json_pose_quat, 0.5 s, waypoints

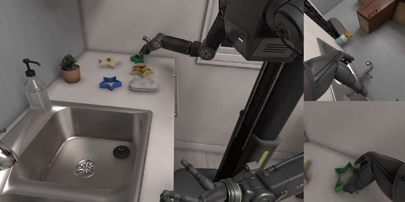R 460 -580 958, 59 1 -81, 1 -100 0, 45, tips 12 0 104, 12 79 105, 5 37 62, -8 34 56, -18 33 50. L 346 409 1072, 84 -51 17, -52 -86 -3, 81, tips 13 10 103, 18 -89 104, 3 -89 105, -11 -90 102, -24 -88 86. Base. Camera 427 674 1472, -4 -82 -58, -100 2 5
{"right": {"position": [0.460, -0.580, 0.958], "rotation": [0.001, -0.950, -0.006, -0.312], "gripper": 0.045, "thumb": [0.012, 0.000, 0.104], "index": [0.012, 0.079, 0.105], "middle": [0.005, 0.037, 0.062], "ring": [-0.008, 0.034, 0.056], "little": [-0.018, 0.033, 0.050]}, "left": {"position": [0.346, 0.409, 1.072], "rotation": [0.195, 0.616, -0.185, 0.740], "gripper": 0.081, "thumb": [0.013, 0.010, 0.103], "index": [0.018, -0.089, 0.104], "middle": [0.003, -0.089, 0.105], "ring": [-0.011, -0.090, 0.102], "little": [-0.024, -0.088, 0.086]}, "base": [0.000, 0.000, 0.000]}

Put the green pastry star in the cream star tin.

{"right": {"position": [0.459, -0.581, 0.944], "rotation": [0.000, -0.950, -0.006, -0.312], "gripper": 0.046, "ring": [-0.008, 0.034, 0.055], "little": [-0.018, 0.033, 0.051]}}
